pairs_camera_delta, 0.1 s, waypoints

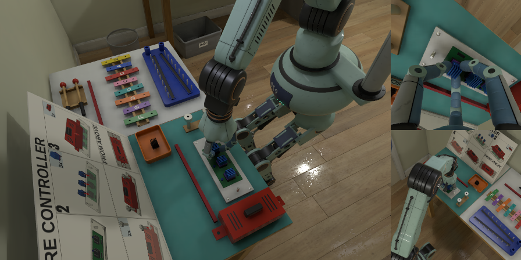R 57 51 689, 1 59 81, 46 71 -53, 19, tips 0 -17 146, 14 8 146, -16 9 145. Camera 1420, -1 -59 -81

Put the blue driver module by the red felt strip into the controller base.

position x=+0 y=+0 z=+0 rotation rx=+0.2 ry=+0.0 rz=-0.3 grip=-14 thumb thumb_x=+0 thumb_y=+14 thumb_z=-7 index index_x=-16 index_y=-10 index_z=-9 middle middle_x=+17 middle_y=-11 middle_z=-9
